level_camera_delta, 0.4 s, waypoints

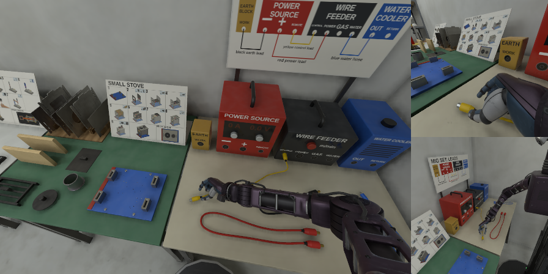R -14 657 280, -64 74 -19, -28 0 96, 17, tips 12 19 105, 12 60 105, 5 37 62, -8 34 56, -18 33 50. Base. Head 7 48. Camera 701, 0 75 66, 100 0 0

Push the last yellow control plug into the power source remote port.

R480522494502501493500t500500500i500500500m500500500r500500500l500500499 B500500500
